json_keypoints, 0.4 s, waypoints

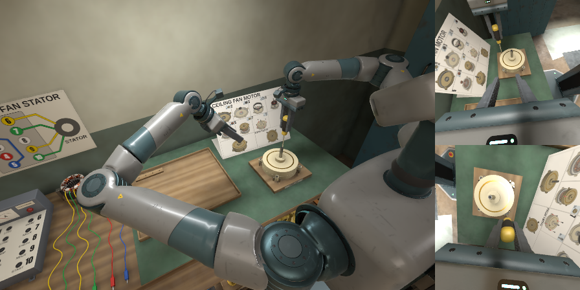R 578 -203 196, 0 1 -100, 100 1 0, 29. L 549 76 277, 0 -65 -76, -100 0 0, 46. Base. Camera -31 391 775, 72 -29 -63, -43 -90 -8
{"right": {"points": [577.5, -203.8, 316.0, 553.6, -203.3, 195.9, 602.4, -202.9, 196.2]}, "left": {"points": [548.8, 153.6, 368.2, 515.5, 75.9, 276.8, 581.9, 75.6, 277.0]}, "base": [0.0, 0.0, 0.000]}

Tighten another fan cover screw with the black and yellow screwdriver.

{"right": {"points": [578.0, -203.8, 319.3, 570.0, -209.4, 199.3, 586.5, -198.1, 199.3]}, "left": {"points": [549.1, 153.3, 368.1, 515.7, 75.7, 276.7, 582.1, 75.4, 276.8]}}
